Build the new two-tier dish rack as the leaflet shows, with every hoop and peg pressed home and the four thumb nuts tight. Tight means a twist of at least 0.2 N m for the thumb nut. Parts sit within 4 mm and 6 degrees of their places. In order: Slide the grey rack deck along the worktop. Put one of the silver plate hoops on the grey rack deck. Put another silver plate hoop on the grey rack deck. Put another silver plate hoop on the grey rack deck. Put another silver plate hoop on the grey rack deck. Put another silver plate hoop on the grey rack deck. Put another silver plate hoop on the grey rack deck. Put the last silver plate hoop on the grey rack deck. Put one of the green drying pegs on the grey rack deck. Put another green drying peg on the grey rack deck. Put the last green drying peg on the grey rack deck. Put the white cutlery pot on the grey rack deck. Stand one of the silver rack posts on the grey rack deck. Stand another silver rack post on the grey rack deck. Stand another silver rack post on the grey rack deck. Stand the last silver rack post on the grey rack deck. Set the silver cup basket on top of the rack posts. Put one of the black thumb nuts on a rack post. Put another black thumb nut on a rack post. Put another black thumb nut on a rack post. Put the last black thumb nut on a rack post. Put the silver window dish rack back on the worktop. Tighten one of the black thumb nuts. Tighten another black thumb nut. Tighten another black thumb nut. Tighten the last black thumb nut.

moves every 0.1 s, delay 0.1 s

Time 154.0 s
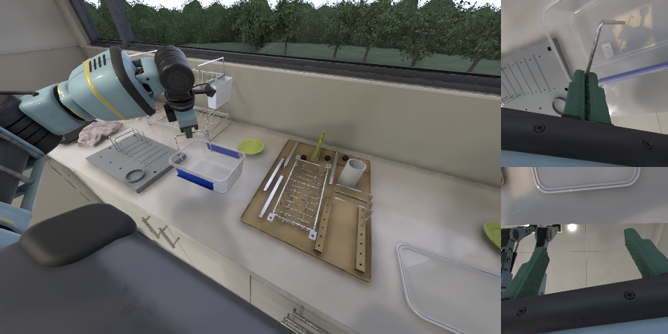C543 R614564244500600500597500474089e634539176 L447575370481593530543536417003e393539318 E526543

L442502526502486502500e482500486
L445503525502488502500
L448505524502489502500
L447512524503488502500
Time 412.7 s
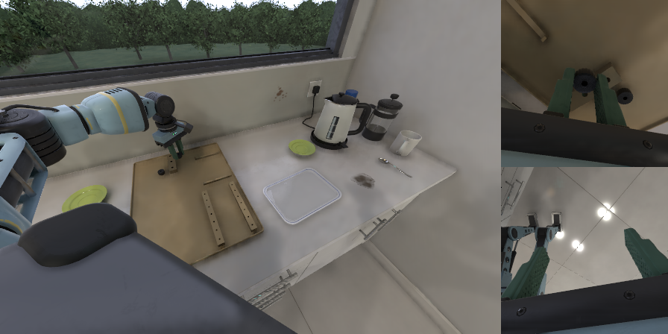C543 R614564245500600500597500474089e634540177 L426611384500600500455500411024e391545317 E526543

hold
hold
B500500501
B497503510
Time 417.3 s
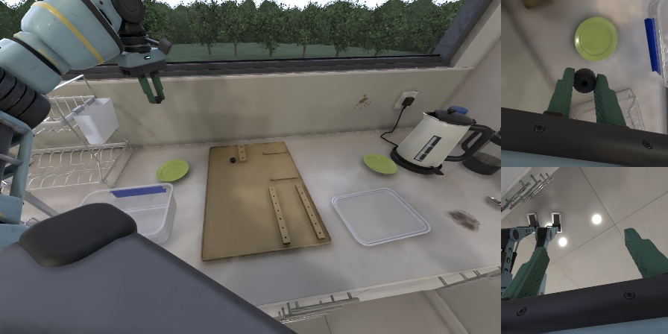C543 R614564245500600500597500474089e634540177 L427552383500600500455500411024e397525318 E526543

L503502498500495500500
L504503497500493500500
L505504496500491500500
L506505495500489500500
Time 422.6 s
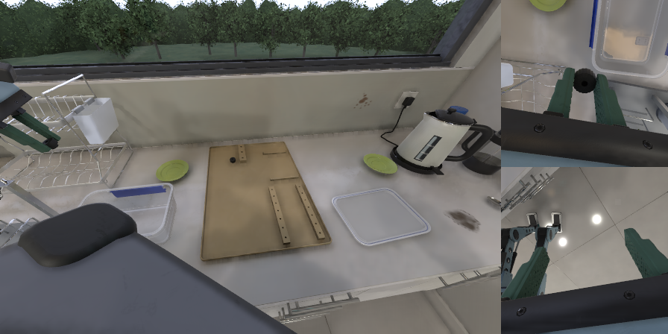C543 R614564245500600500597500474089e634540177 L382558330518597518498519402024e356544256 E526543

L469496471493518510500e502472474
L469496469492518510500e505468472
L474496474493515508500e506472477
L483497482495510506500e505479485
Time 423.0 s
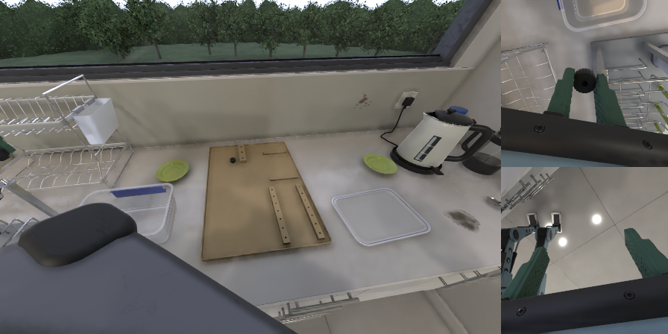C543 R614564245500600500597500474089e634540177 L367556317505600505470507405024e357532244 E526543

L491498491497505503500e503488492
hold
hold
hold
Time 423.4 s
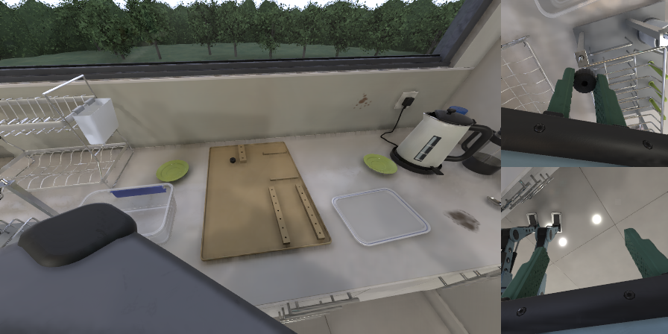C543 R614564245500600500597500474089e634540177 L363555312500600500460500408024e358526240 E526543

L501509501e501496496
L501518503e503492494
L500521503e502496495
L500521503
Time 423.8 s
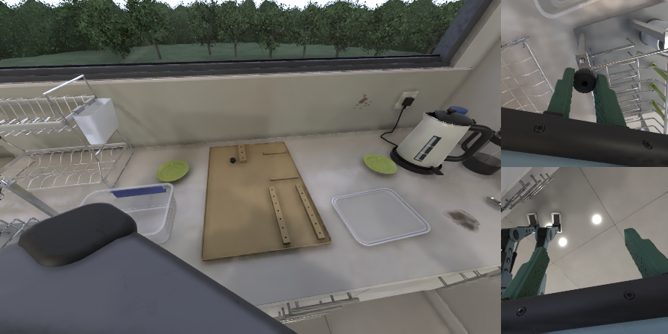C543 R614564245500600500597500474089e634540177 L363559313500600500460500408024e359524239 E526543

L500516501
L500512500
L500510500
L501508500
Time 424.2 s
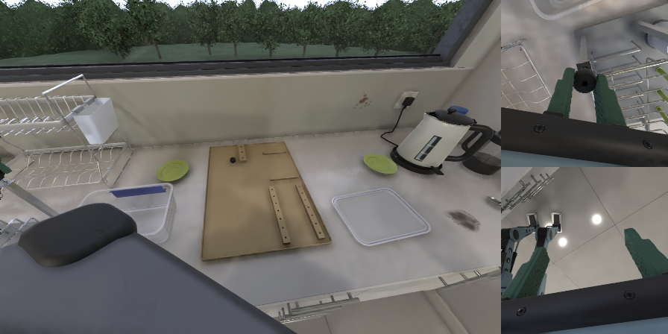C543 R614564244500600500597500474089e634540177 L363566313500600500460500408024e359525238 E526543

L501505500
L500502500
hold
hold
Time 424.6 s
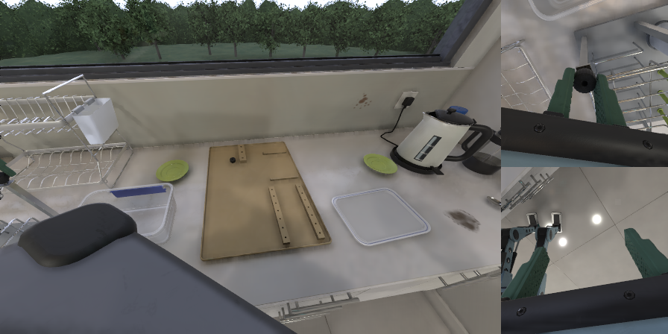C543 R614564244500600500597500474089e634540177 L363568314500600500460500408024e359526238 E526543

L500502500500501500514
hold
L500502500500500500500
hold
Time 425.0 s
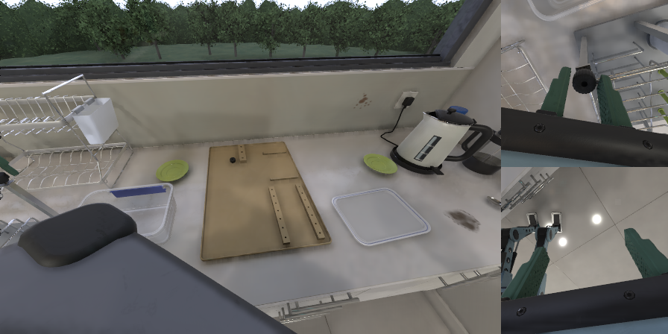C543 R614564244500600500597500474089e634540177 L363569313500600500460500408038e359526237 E526543

hold
hold
L500493501
L500487501
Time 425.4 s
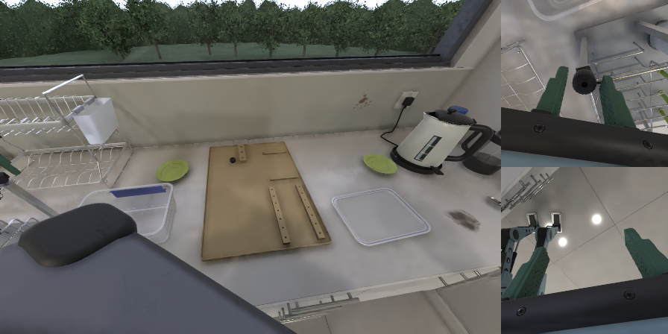C543 R614564244500600500597500474089e634540177 L363568313500600500460500408038e359526237 E526543

L500491500
L500497500
hold
hold
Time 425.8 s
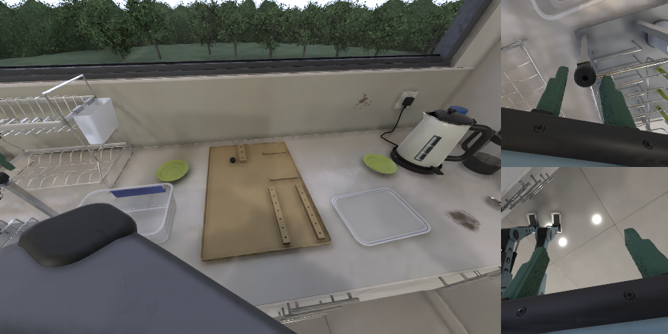C543 R614564244500600500597500474089e634540177 L363565314500600500460500408038e359525238 E526543

L500488500
L500475499e503488502
L500472499e505480501
L500475499e505483501
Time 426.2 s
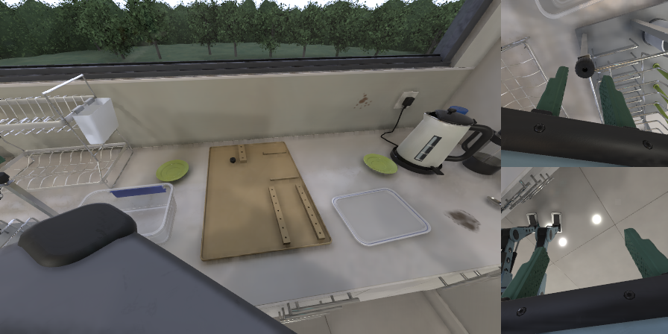C543 R614564245500600500597500474089e634540177 L363558314500600500460500408038e360523239 E526543

L500485500
hold
hold
hold
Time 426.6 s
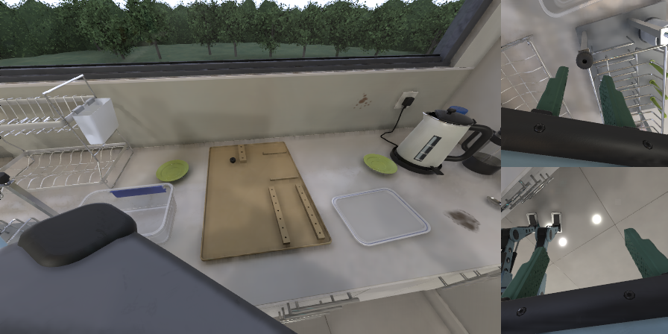C543 R614564245500600500597500474089e634540177 L363553314500600500460500408038e361518239 E526543

hold
L500500501
L500501503
L500503507501500499500
L501504511502500497500e496509508
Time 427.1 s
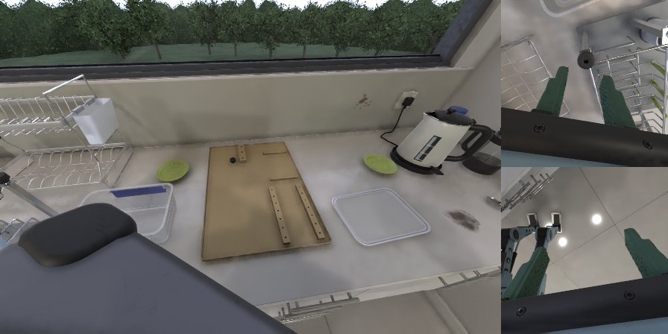C543 R614564245500600500597500474089e634540177 L363553315501600500460501408038e361518240 E526543

L501505514502500497500e495512511
L501507517502500497500e496511514
L502508521503500496500e496513517
L503508525503499495500e495516521
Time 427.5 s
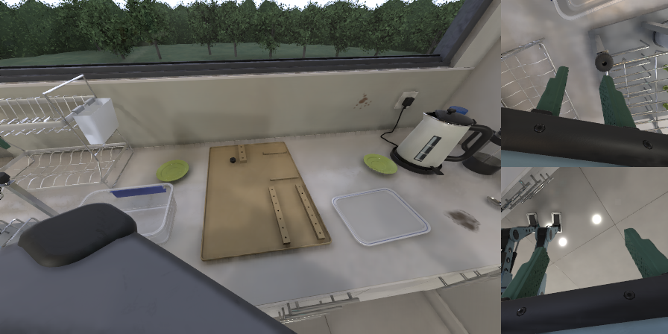C543 R614564244500600500597500474089e634540177 L363556321506600504460506408038e359522245 E526543

L505509528503499494500e496516524
L507510532503500494500e498517526
L510510535504500494500e499519530
L513509537504500494500e501518532
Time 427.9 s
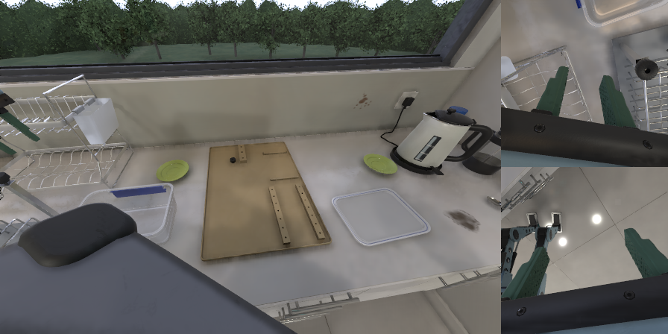C543 R614564245500600500597500474089e634540177 L366560335515599508462513409038e358529255 E526543

L516509539503500494500e504516535
L519509542503501494500e507517538
L523507544503501494500e510515539
L528505545503500495500e513513541
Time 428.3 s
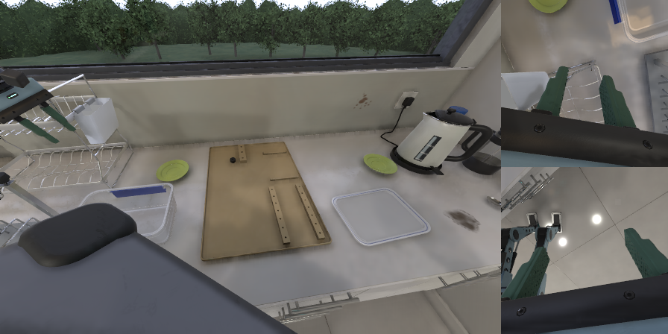C543 R614564245500600500597500474089e634540177 L374564353524596513463522410038e359537271 E526543

L534504545503500495500e516511541
L540501544502501496500
L545499541501501497500
L550496540502500498500
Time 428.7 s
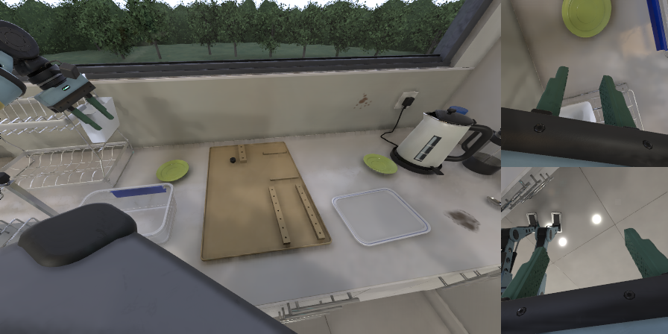C543 R614564245500600500597500474089e634540177 L390565372531594515463527411038e367542290 E526543

L552495537501500498500e529499538
L557499532498502499500e534496539
L559501527495502501500e538495536
L560502522494502502500e540493533
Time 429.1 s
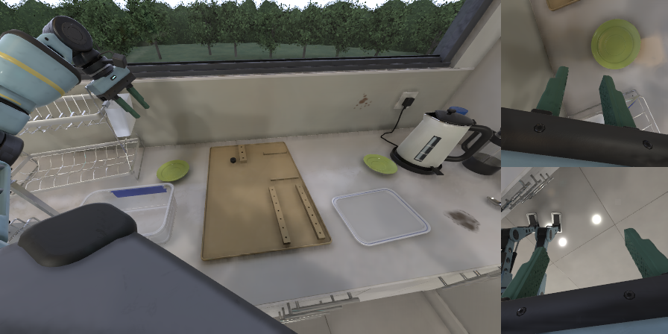C543 R614564245500600500597500474089e634540177 L416563389533593514465526410038e385542312 E526543

L559502518494502502500e542492532
L557503513493502504500e543490527
L555502509493502505500e544487524
L552500505494502506500e543485520
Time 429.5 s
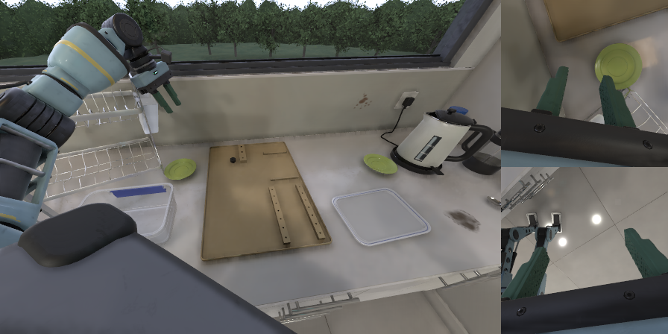C543 R614564244500600500597500474089e634540177 L437563394530595506463517409038e398538321 E526543

L547498502495501507500
L541495501496500508500
L538493500497499508500e540487508
L535492499498499507500e536485505
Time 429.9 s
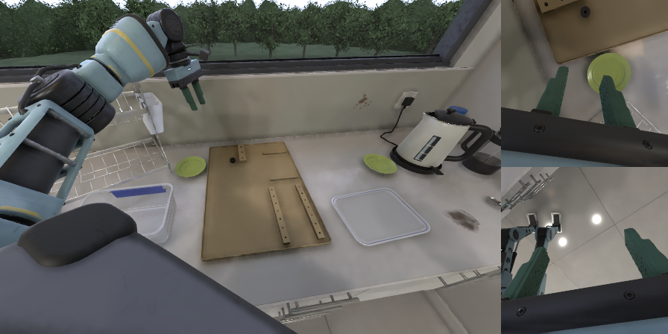C543 R614564245500600500597500474089e634540177 L457562395519598498461506408038e417533328 E526543

L532491498499499507500e533486502
L529491497500498506500e529487501
L526489497501498506500
L522491497501498506500
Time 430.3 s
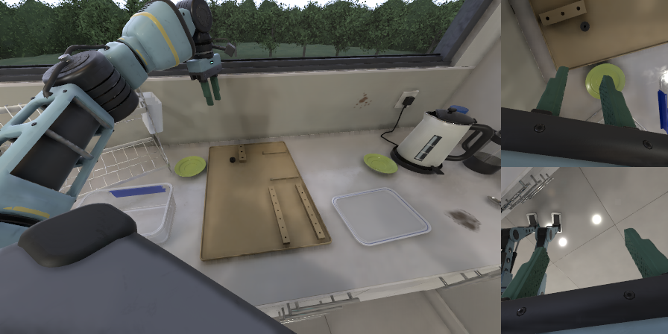C543 R614564244500600500597500474089e634540177 L471557394509600498464501407038e432526329 E526543

L519493497501499505500
L515492497501499503500
L512494497501499503500
L509496498501499503500
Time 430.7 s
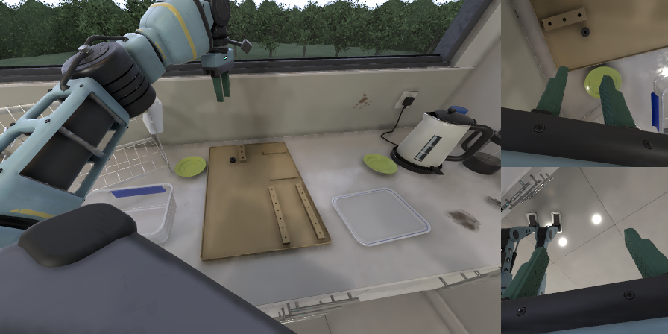C543 R614564244500600500597500474089e634540177 L479554393502600499466500406038e442523329 E526543

L506497499
L503498499
hold
hold
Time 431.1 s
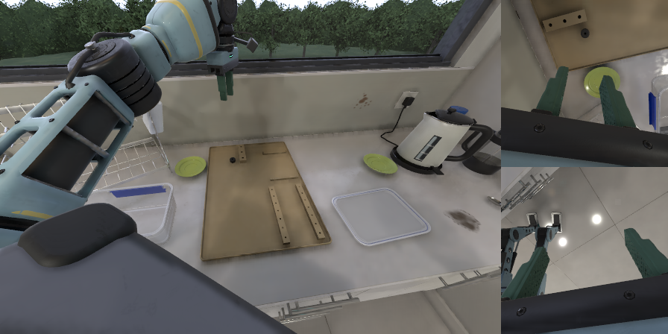C543 R614564244500600500597500474089e634540177 L481553392500600500466500406038e445522328 E526543

hold
hold
L501515501
L501531501e485513504
L500541500500499501500
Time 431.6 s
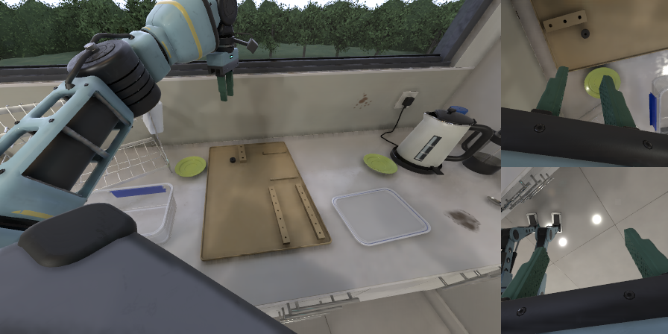C543 R614564244500600500597500474089e634540177 L482555392500600500466500406038e444523329 E526543

L499542499
L500544499
L500542500
L500544500
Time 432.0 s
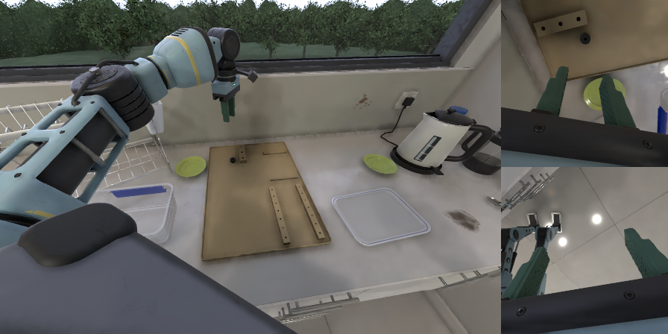C543 R614564245500600500597500474089e634540177 L482574392499600500467500406038e437532331 E526543

L499545501e494519502
L500544501e496518501
L501542501e500519501
L501539501e501518500
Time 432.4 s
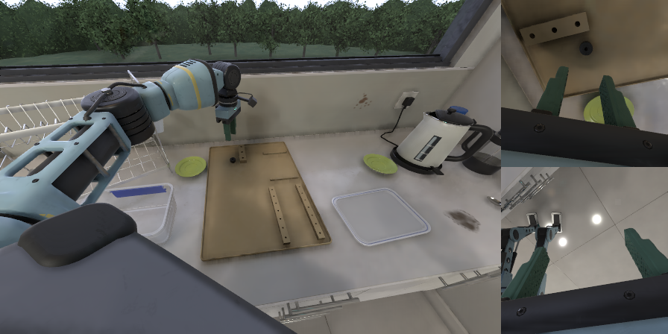C543 R614564244500600500597500474089e634540177 L482594392499600500467500406038e434541332 E526543

L501531501
L500519500
hold
hold
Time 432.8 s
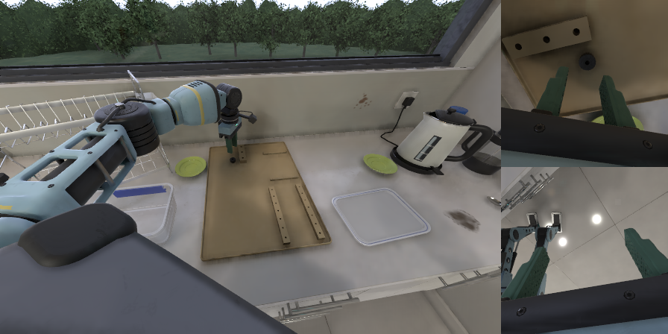C543 R614564245500600500597500474089e634540177 L482607393499600500467500406038e435548332 E526543

hold
L499510499
L498521498500501499500
L497527497
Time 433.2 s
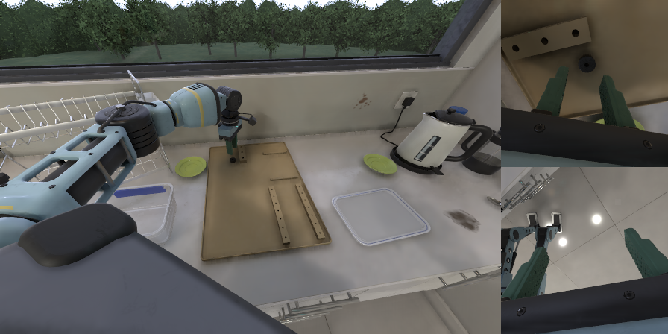C543 R614564245500600500597500474089e634540177 L482610392500600500467500406038e435549332 E526543

L498526497
L499522498
L500517499
L499510500
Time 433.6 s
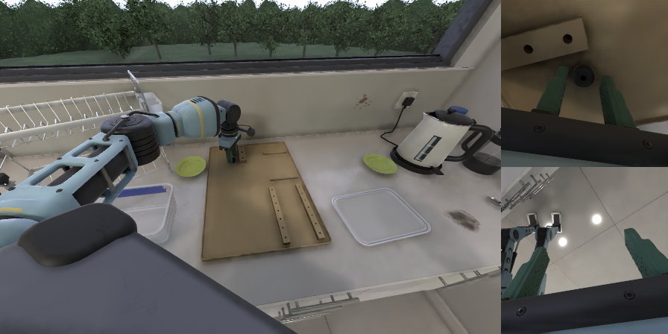C543 R614564245500600500597500474089e634540177 L481621391500600500466500406038e434554331 E526543

hold
hold
L500500500500500500462
hold
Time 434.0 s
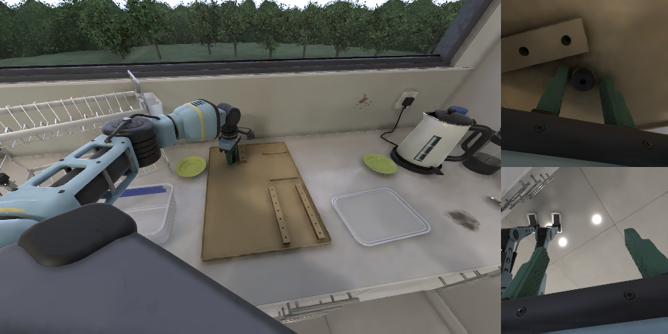C543 R614564245500600500597500474089e634540177 L481623391500600500466500406033e434555331 E526543

hold
hold
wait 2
L500489500
L500477499e495486501
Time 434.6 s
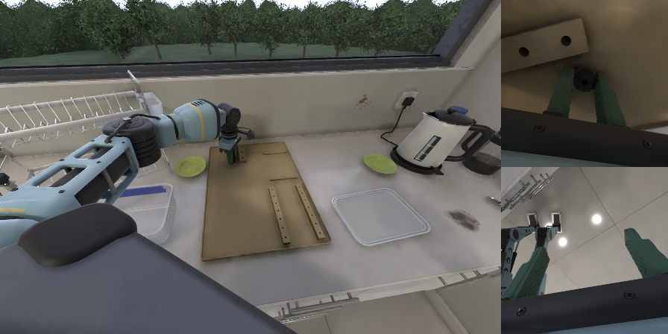C543 R614564245500600500597500474089e634540177 L481623391500600500466500406025e434555331 E526543

L498465492e485480500
L496458483e476479498
L494452475e471477496
L492450468e469478494
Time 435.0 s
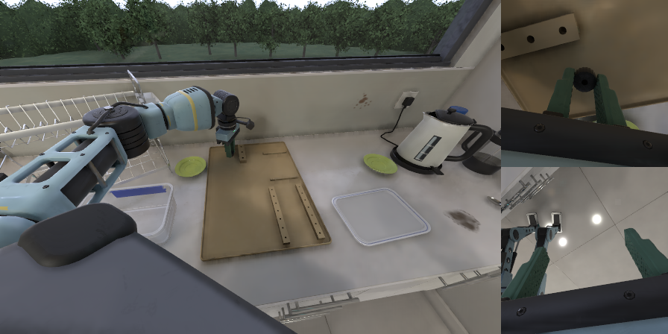C543 R614564245500600500597500474089e634540177 L480608388500600501466501406025e427548331 E526543

L491450464e469479492
L491451463e473479491
L490449464
L489449466
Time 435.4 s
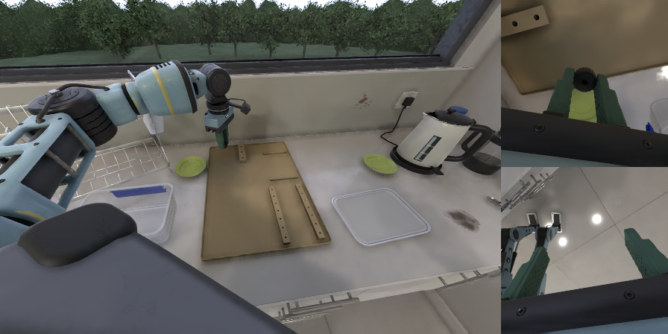C543 R614564245500600500597500474089e634540177 L476587373500600501466501406025e414538328 E526543

L490452466
L492454466
L492463472
L494474480
